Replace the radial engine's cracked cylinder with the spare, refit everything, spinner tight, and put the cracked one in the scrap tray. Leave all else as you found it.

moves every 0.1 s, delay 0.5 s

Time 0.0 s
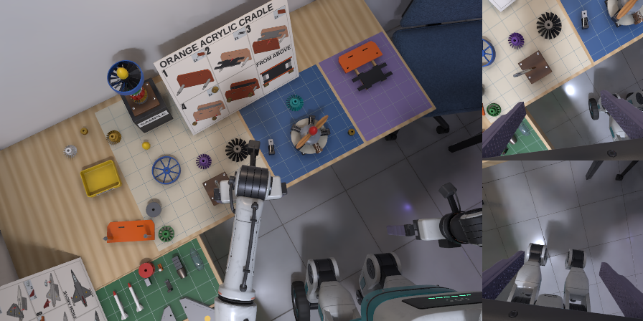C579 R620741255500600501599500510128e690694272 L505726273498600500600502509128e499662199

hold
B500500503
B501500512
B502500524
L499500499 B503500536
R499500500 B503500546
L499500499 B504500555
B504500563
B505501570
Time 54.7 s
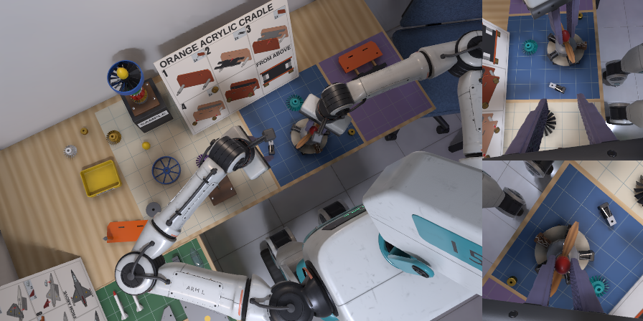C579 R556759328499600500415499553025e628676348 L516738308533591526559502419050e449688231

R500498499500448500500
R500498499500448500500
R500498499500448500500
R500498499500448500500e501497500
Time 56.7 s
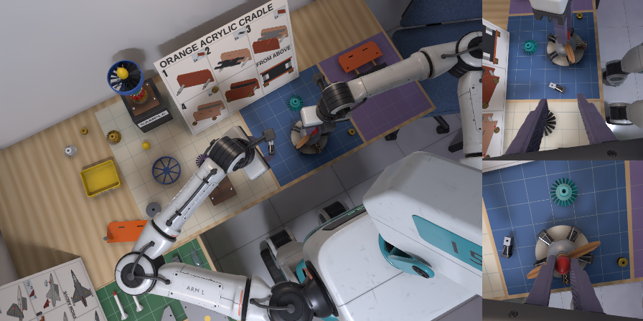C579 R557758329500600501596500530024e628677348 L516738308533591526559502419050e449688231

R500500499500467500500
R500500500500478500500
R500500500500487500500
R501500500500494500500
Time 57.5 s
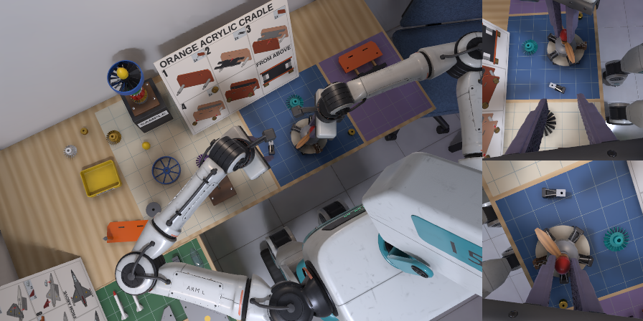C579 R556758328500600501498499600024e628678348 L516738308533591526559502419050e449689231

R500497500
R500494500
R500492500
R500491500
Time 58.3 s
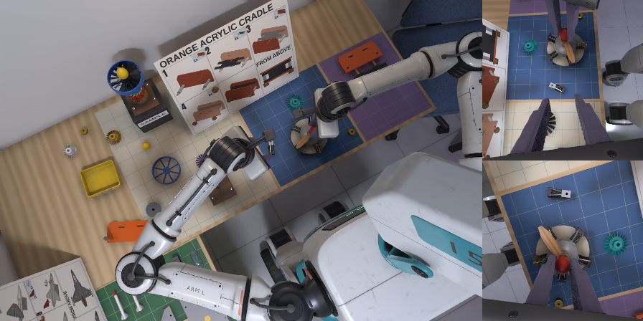C579 R556756328499600501493499600024e628677348 L516738308533591526559502419042e449689231

R510495506496509502500
R513497508495512502500
R516499509494514503500
R519501511494514504500
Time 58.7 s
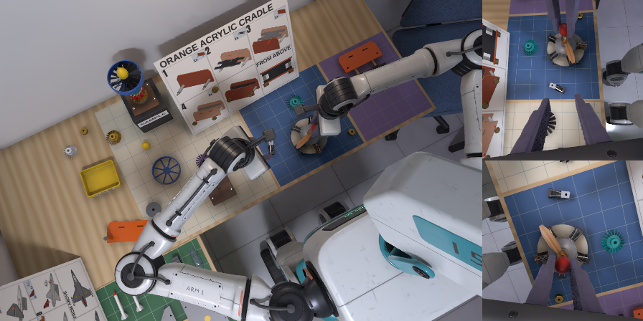C579 R556752329499600500494500600024e629674348 L516738308533590526558502419042e449688231

R520501512494515504500
R521500514493515503500 L501500501
R522500516493515503500 L503500502499499501500
R523499516494515503500 L506501503498499502500
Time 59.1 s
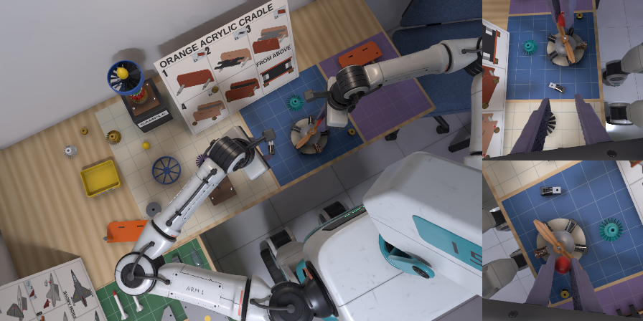C579 R561750332495600494509507599024e637675348 L516738308533590526559502419042e449688231

R523498516494515503500 L509501504498498503500
R523498516494515504500 L512500506497498504500
R523499515493515504500e531502484 L514500508497498504500
R522501516493515503500e527501485 L517501510496498504500
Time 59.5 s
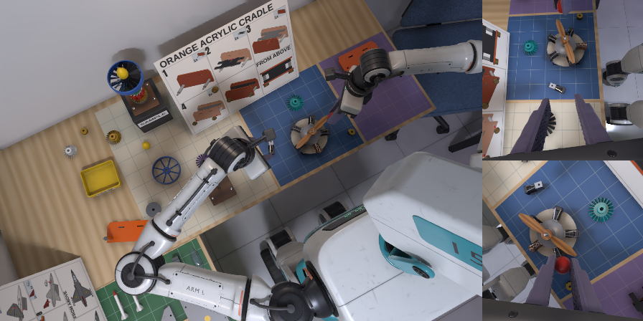C579 R570751338487598486530518594024e652678345 L516738309533591526559502419042e449688231

R521501516494515503500 L519502510496498504500
R520502515494515503500 L520502511497497505500
R518502514494515504500 L521502511497497505500
R515502512494515504500 L522503511496498504500
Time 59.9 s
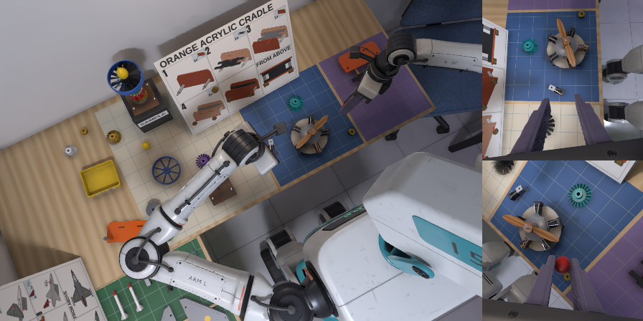C579 R581750345477595481550528582024e667681340 L521738311528593523561502421042e451687239

R513502510494515503500 L522506511496498504500e521492530
R509502508494512503500 L522508511496497505500e524492530
R507503506495510502500 L522509512497497505500
R503503503497507502500 L522511512497498504500
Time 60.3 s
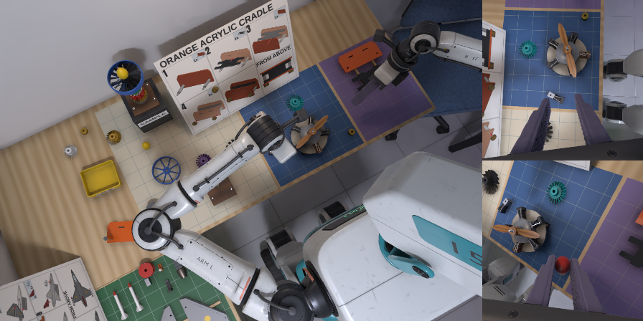C579 R590751352468592477565539565024e678682333 L529739315521596519564501423042e457685253

R501502501499504501500 L522512511496498504500
R500502500 L520511509496497504500
L518511509497497504500
L517513508497498505500
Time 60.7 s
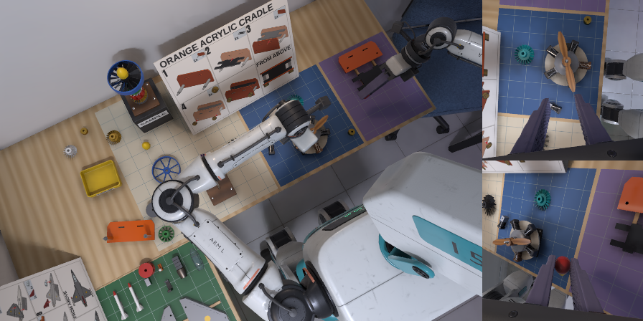C579 R595752356458588477574548547024e684683328 L539742320513598513566501425042e467682267

L516513507497498505500
L513512507498498503500
L510510506498498502500
L507509504498499502500
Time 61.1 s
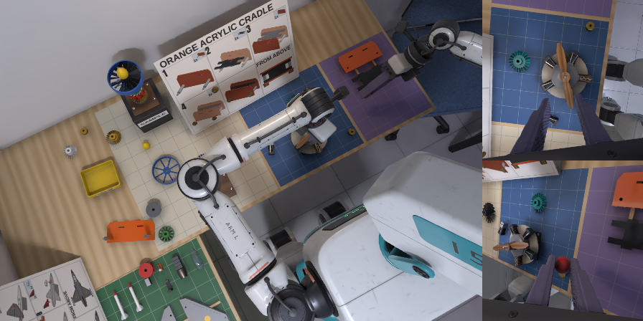C579 R596753356456587477576549542024e685684327 L548747325507599507569501428042e479683278

L505508502
L503505501
L501503500
hold
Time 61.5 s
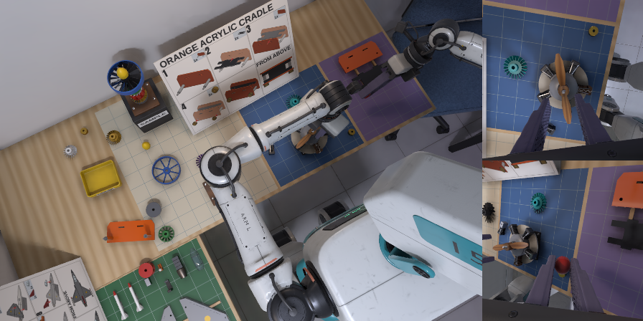C579 R596753356456587477576549542024e685684327 L554752328500600503571502430042e490684285

hold
hold
L500503500500500500492
L500506501
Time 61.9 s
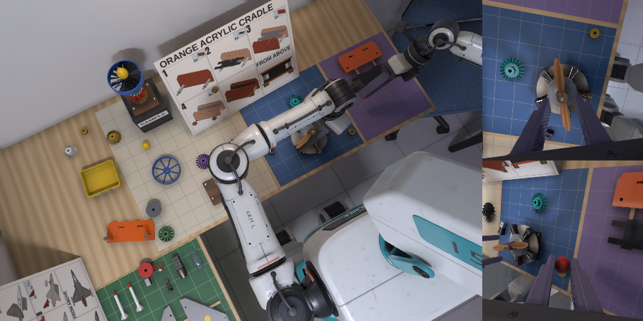C579 R596753356456587477576549542024e685684327 L556755329499600501572502430042e494686287

L500510501
L500512500
L500513500
L500513500
L500510500
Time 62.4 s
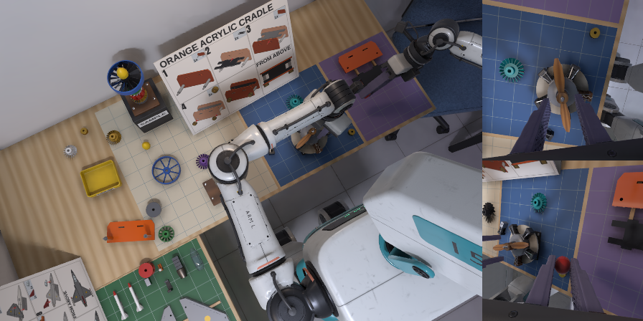C579 R596753356456587477576549542024e685684327 L556756329499600502572502430042e494686286

L499507500
hold
L500501500
hold
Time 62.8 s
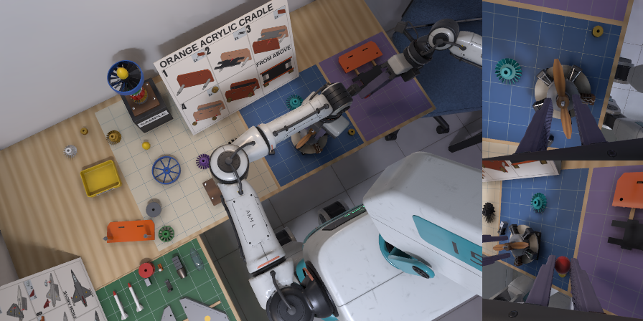C579 R596753356456587477576549542024e685684327 L556761329499600502572502430034e494689286

hold
L500500500500500500466
hold
hold
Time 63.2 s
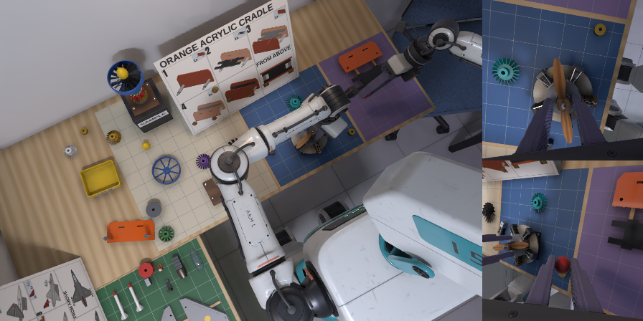C579 R596753356456587477576549542024e685684327 L556764329499600502572502430034e494691286

hold
hold
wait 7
L500499500
L500497500
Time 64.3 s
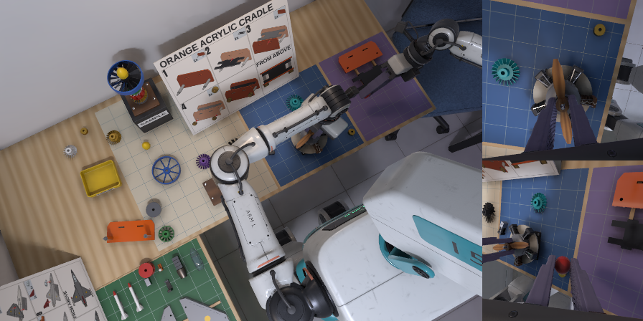C579 R596753356456587477576549542024e685684327 L556764329499600502572502430021e494691286

L500495500
L500493500
L500491500
L500491500e500490501
L500490500e499491500
L500489500
L500491500
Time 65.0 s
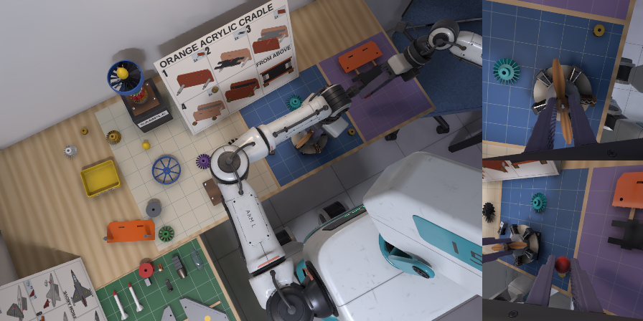C579 R596753356456587477576549542024e685684327 L556763329499600502572502430021e494690286

L500493500
L500495500
L500497500
L500498500
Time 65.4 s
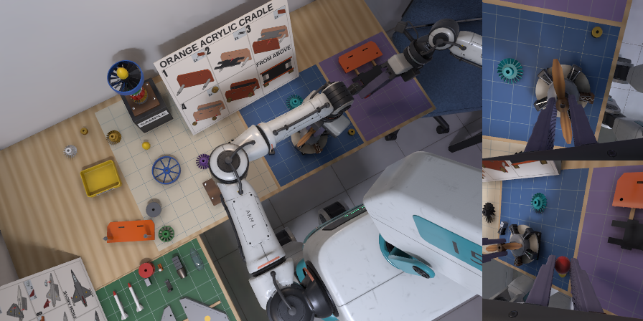C579 R596752356456587477576549542024e685684327 L556758329499600502572502430021e494687286

hold
hold
hold
L499500498
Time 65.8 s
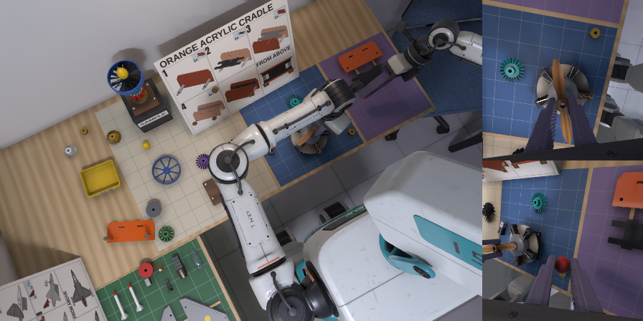C579 R596753356456587477576549542024e685683327 L556755329499600502572502430021e494686287

L497500495500501500500
L493500490500503500500
L490500486500504500500
L487500483500504500500
L486500480499504500500
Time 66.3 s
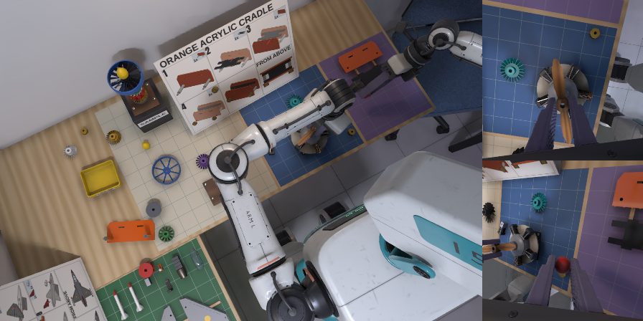C579 R596753356456587477576549542024e685683327 L556755329499600502572502430021e494685287

L484500478499504500500
L482500477499504500500
L481500476499504500500
L482502475499504501500
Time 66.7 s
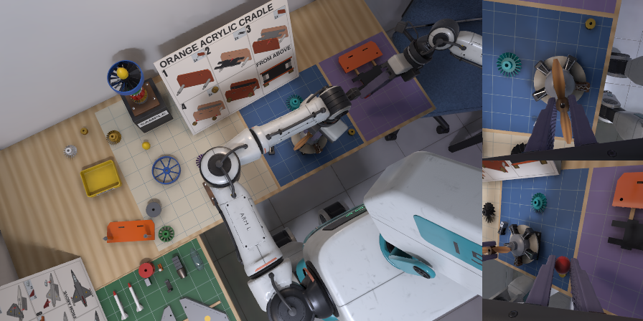C579 R596753356456587477576549542024e685683327 L552755324499600502569502427021e490685285

L483504476500505501500e481497485
L483507478499505500500
L484511480499504500500
L486514482499504500500
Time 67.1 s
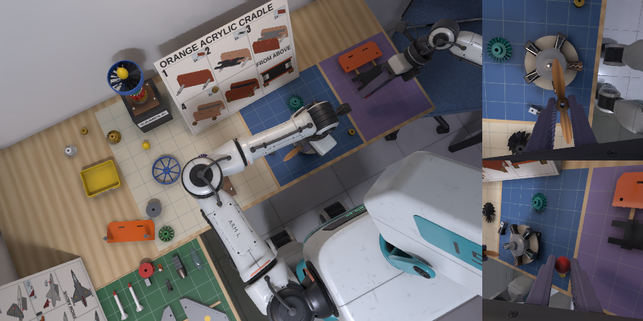C579 R596753356456587477576549542024e685683327 L545755314499600502564502423021e480686279

L489517485500503500500
L492519489500503500500
L496520495
L499521498
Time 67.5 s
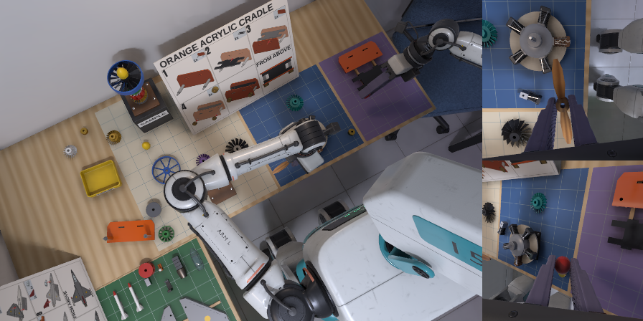C579 R596753356456587477576549542024e685684327 L538757304499600502558502419021e472686272

L500520500
L500520500
L500520500
L500519499
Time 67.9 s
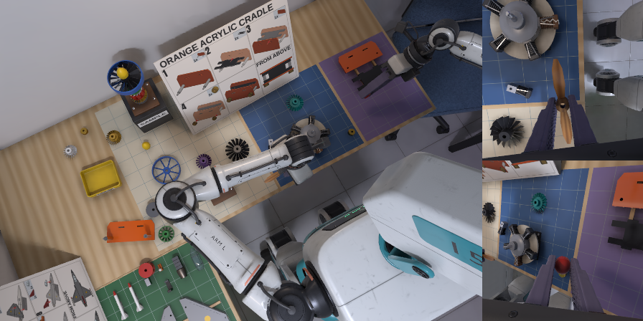C579 R596753356456587477576549542024e685684327 L533765299499600502554502416021e466690266

L500516500
L500513500
L500508500
L500505500
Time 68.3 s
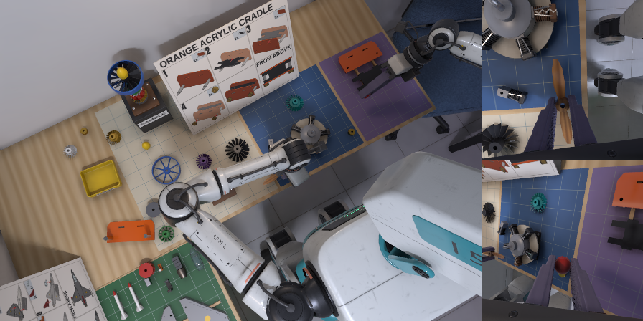C579 R596753356456587477576549542024e685684327 L533774298499600502554502416021e467695266

hold
hold
hold
L500500500500500500517
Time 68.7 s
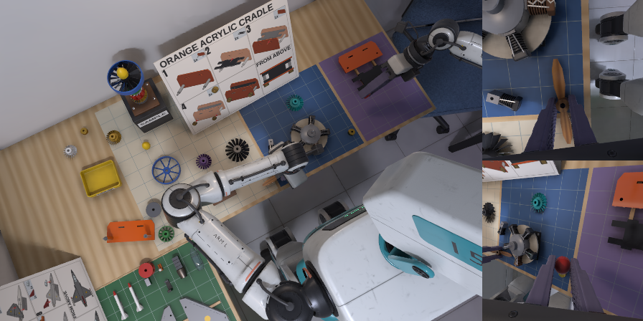C579 R596753356456587477576549542024e685684327 L533781298499600502554502416021e467699265

hold
hold
hold
hold
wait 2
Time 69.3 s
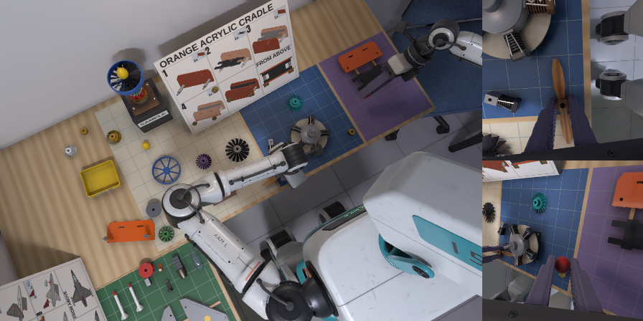C579 R596753356456587477576549542024e685684327 L533782298499600502554502416021e468699265

hold
L500496500
L499491501
L500484501
L502478501500499500500e499486503
L503473503500497500500e501483505
L505471507500495500500
L509471511500492500500
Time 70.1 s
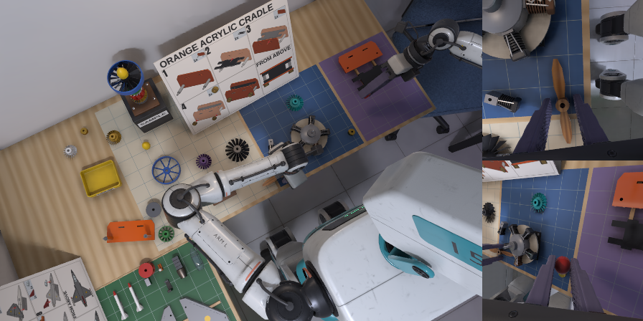C579 R596753356456587477576549542024e685684327 L533781298499600502554502416038e468699265

L512472515500490500500
L515475519500489500500
L516478522500488500500
L517484524499488500500
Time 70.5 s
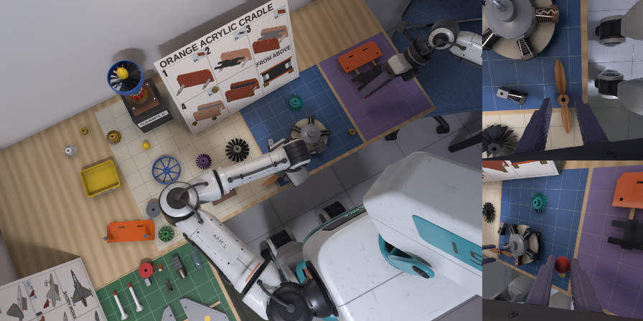C579 R596753356456587477576549542024e685684327 L534772299499600502556502417038e467694266

L518490525500488500500
L518495525500488500500
L517498525501488500500
L516500523501489500500
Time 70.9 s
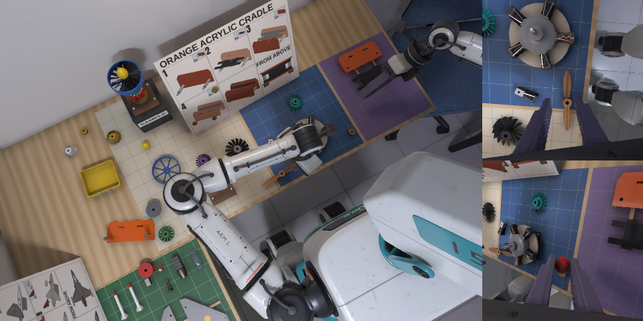C579 R596753356456587477576549542024e685684327 L539760305499600502567502426038e472688272

L516501521501489500500
L514502518500489500500e517498509
L512502515500489500500
L509504512501492500500
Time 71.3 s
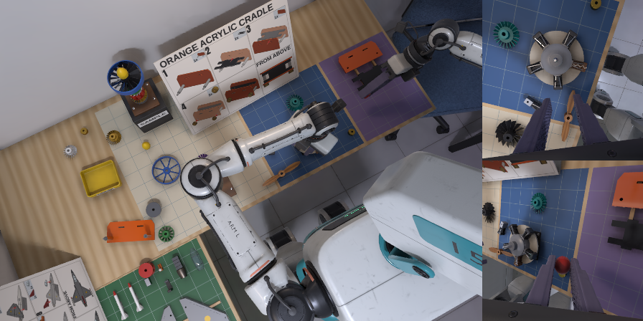C579 R596753356456587477576549542024e685684327 L546754316498600501580502440038e481686279

L506507508501495500500
L502511503
L500512501
L500513500
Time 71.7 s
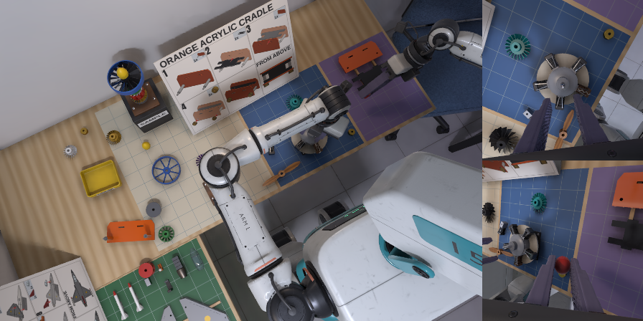C579 R596753356456587477576549542024e685684327 L553755325498600500589502454038e490686285

L500513500
L500512500
L500510500
L500508500
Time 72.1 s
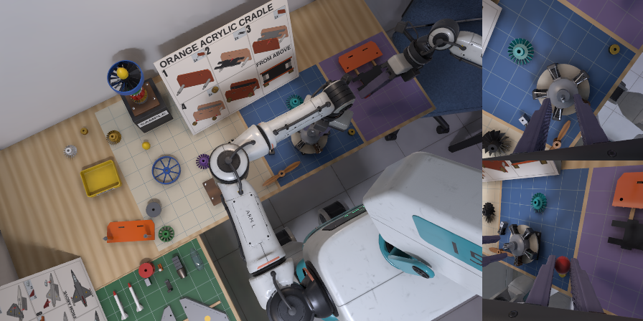C579 R596753356456587477576549542024e685684327 L555758328498600501593503463038e494688287

L500506500
hold
hold
hold
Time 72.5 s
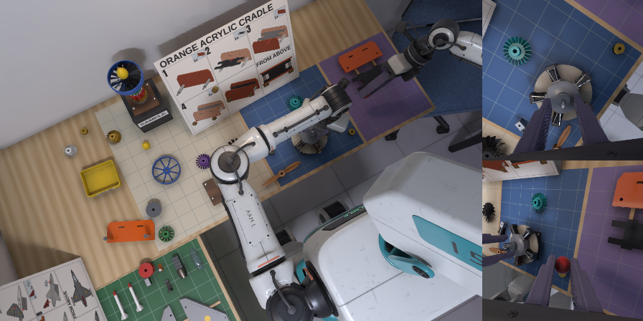C579 R596753356456587477576549542024e685684327 L555763328498600501593502462038e495691286

L500501500
L501502500
hold
hold
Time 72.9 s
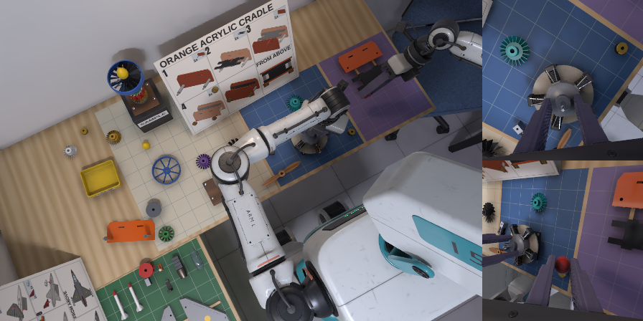C579 R596753356456587477576549542024e685684327 L555766328498600501593502462038e495692286

hold
L500500499500500500462
hold
hold
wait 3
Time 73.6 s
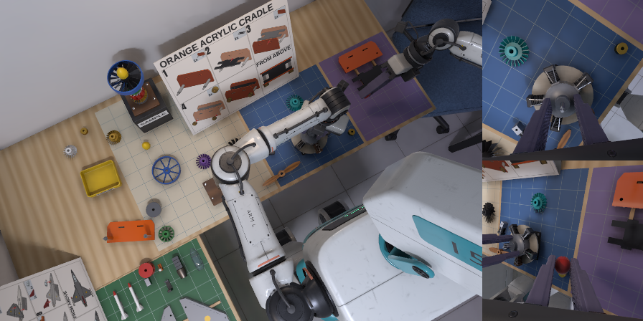C579 R596753356456587477576549542024e685684327 L556766328498600501593502462038e495692286

hold
hold
L500498501
L501497501
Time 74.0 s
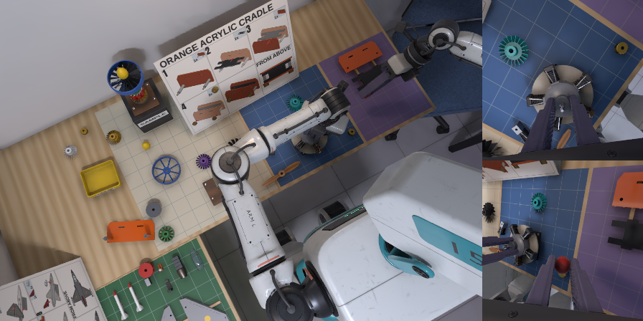C579 R596753356456587477576549542024e685684327 L556766328498600501593503462026e495692286

L501495500
L501493501
L501491500
L501490500
L501489500
L501488500
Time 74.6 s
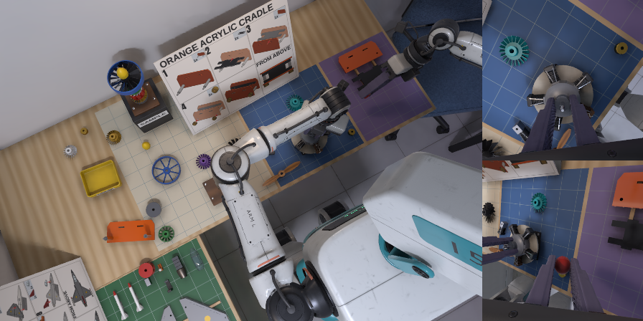C579 R596753356456587477576549542024e685684327 L556766328498600501593503462025e495692286

L501488500500500499500
L501489500
L501489500
L500489500e499492500
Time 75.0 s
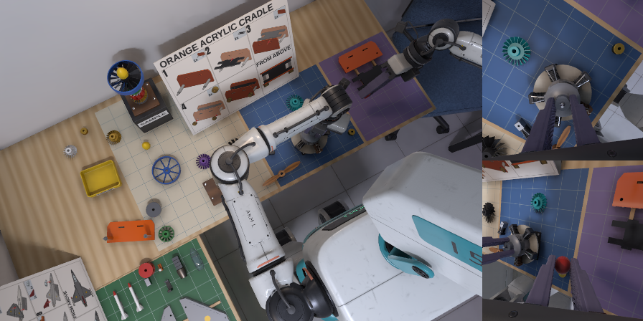C579 R596753356456587477576549542024e685684327 L556763328498600501593503462025e495690286

L500491500e499491500
L500493500
L500495500
L500497500
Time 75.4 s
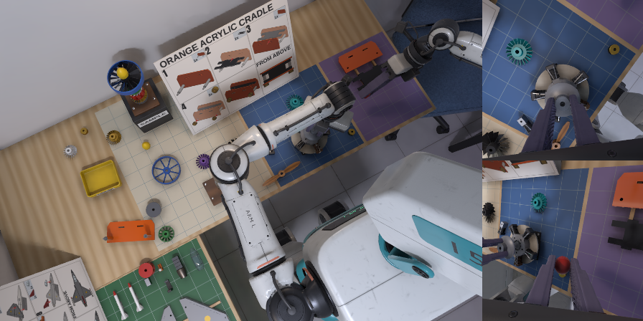C579 R596753356456587477576549542024e685684327 L556758328498600501593502462025e495688287

L500499500
hold
hold
L497500501500498500500
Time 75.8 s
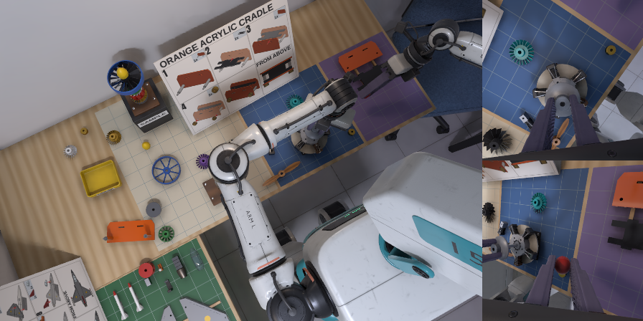C579 R596753356456587477576549542024e685684327 L556753328498600501593502462025e494685287

L493499503500497500500
L488499505500494500500
L484500506500492500500
L479501508500491500500
L476500510500490500500
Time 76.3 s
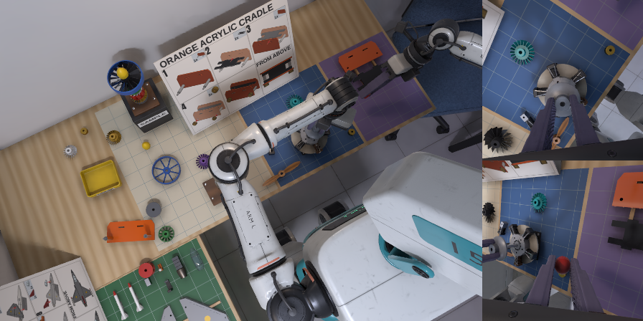C579 R596753356456587477576549542024e685684327 L556753328498600501593502462025e494685287

L475500511500490500500
L476501511500490500500
L476503511500490500500
L476505511501490501500
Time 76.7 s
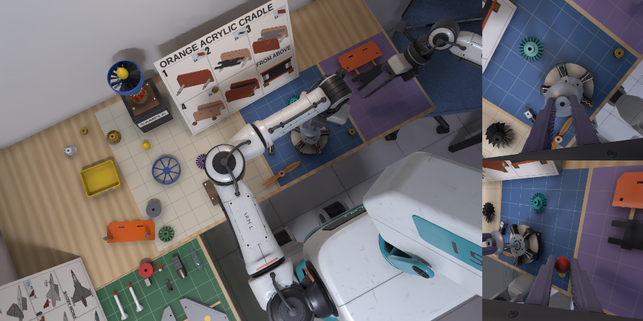C579 R596753356456587477576549542024e685684327 L551752330498600501595502470025e492685285

L477509510501490501500
L480512508500491500500
L485516505500493500500
L490519503500495500500
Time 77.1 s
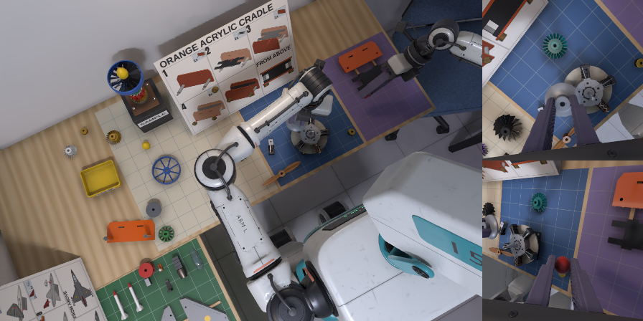C579 R596753356456587477576549542024e685684327 L540753334498600500599502485025e487685283

L495521502500497500500
L498522501e501506500
L500522500e502508500
L500521501e502511499
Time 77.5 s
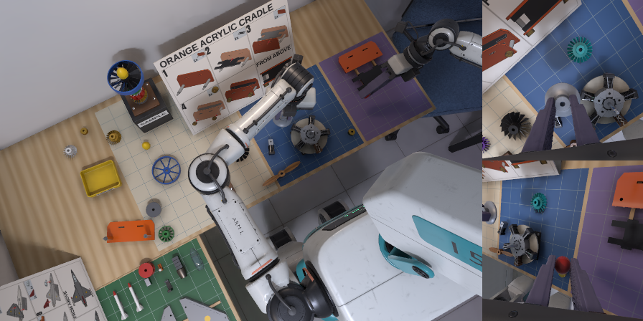C579 R596753356456587477576549542024e685684327 L531756338498600500600502500025e484687281

L501521500501500500500e502510500
L500520500
L501517500
L500513500
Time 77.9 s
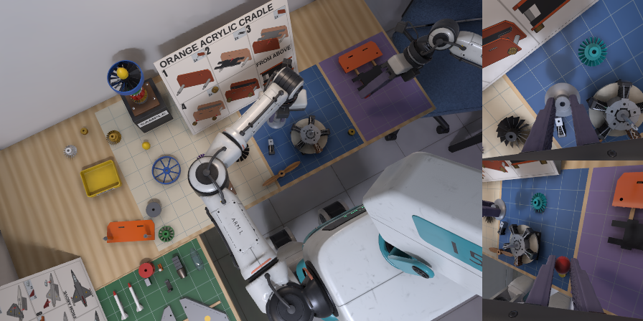C579 R596753356456587477576549542024e685684327 L528766339498600500600502505025e483691280

L500510500
L500507499
hold
hold
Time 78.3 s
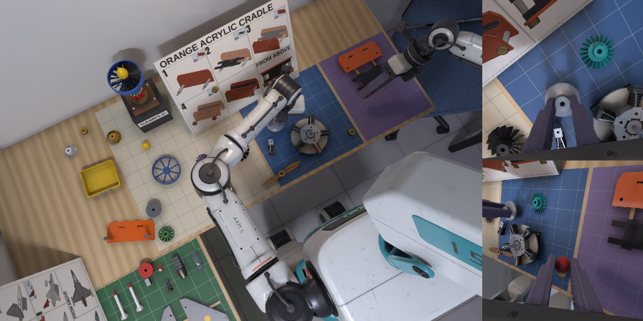C579 R596753356456587477576549542024e685684327 L528775339498600500600502505025e484696280

L500501499499500500514
L500499499499500500511
hold
hold
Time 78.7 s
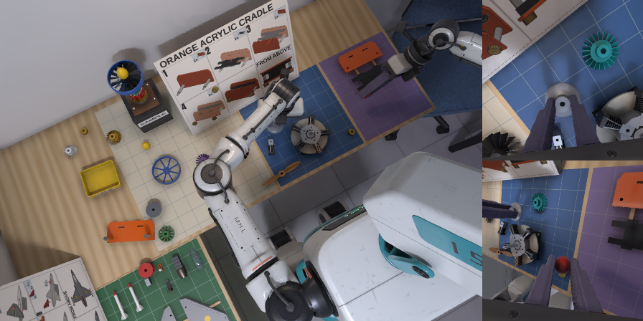C579 R596753356456587477576549542024e685684327 L528779339498600501600502505025e485698280

hold
hold
hold
hold
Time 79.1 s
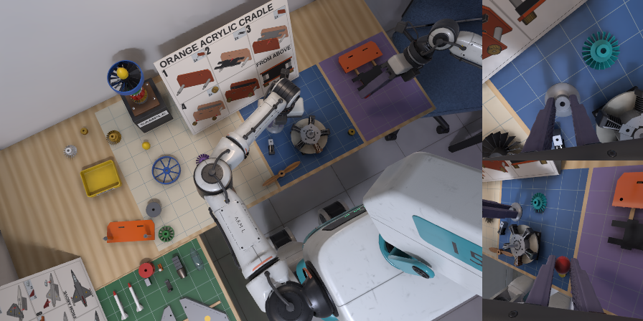C579 R596753356456587477576549542024e685684327 L528779339498600500600502505025e485698280

L499496500
L499490500
L501483499
L502478498500499500500
L505474497500497500500
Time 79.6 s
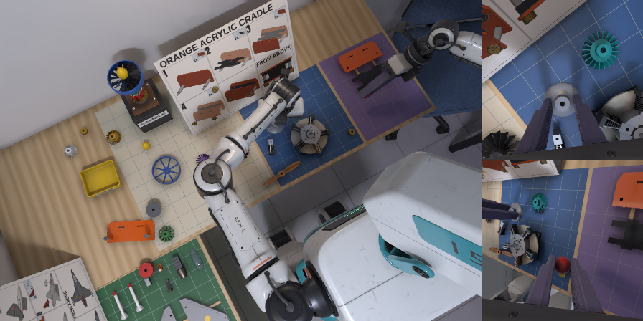C579 R596753356456587477576549542024e685684327 L528779339498600500600502505036e485698280

L509472495500496500500
L514472491500494500500
L517473489500492500500e502485503
L521477487500492500500e504486504
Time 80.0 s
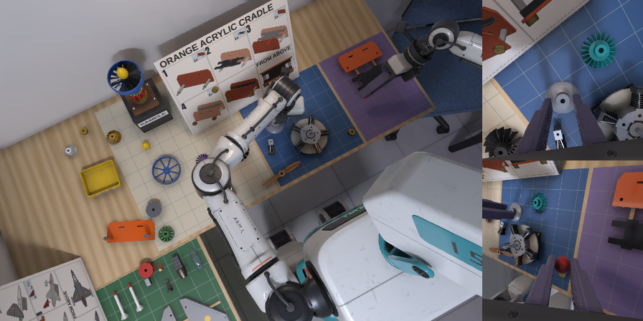C579 R596753356456587477576549542024e685684327 L528775339498600500600502505036e484696280

L523483485499492500500
L524491484499492500500
L525496483500492500500
L526499482500492499500
